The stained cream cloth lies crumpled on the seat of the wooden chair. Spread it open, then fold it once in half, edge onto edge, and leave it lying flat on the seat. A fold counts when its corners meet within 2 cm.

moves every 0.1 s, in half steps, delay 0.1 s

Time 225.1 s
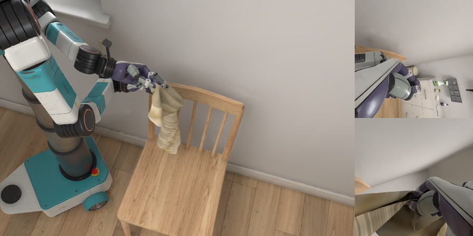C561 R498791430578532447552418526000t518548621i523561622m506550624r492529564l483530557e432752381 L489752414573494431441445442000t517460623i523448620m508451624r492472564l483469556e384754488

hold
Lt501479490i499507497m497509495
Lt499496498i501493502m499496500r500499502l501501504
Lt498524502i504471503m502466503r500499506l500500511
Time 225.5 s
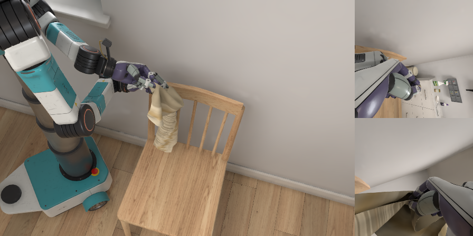C561 R498791430578532447552419526000t518548621i523561622m506550624r492529564l483530557e432752381 L489752415573494432441445442000t516460623i523448620m506452623r492472564l483469556e384754488

Lt499540500i503457500m501453502r499498511l499499512
Lt499543499i500466499m501458498l499499507
Lt500529497i497478496m499477496r499498506
Lt501513498i497491498m500490498r500499503l500499502
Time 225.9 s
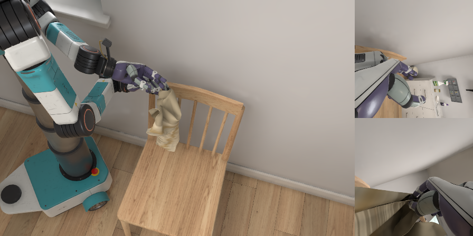C561 R498791430578532447552419526000t518548621i523561622m506550624r492529564l483530557e432752381 L489752415573494432441445442067t515492624i526410623m506410625r491470575l482469567e384754488

Ll500499504
Lm500498500
Lt499500500
hold
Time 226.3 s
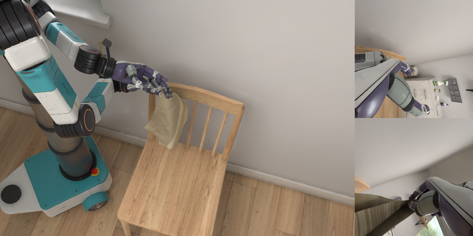C561 R498791430578532447552419526000t518548621i523561622m506550624r492529564l483530557e432752381 L489752415573494432441445442089t516505622i524401620m506400623r491469578l482468570e383754488

Lt499500500
hold
hold
hold
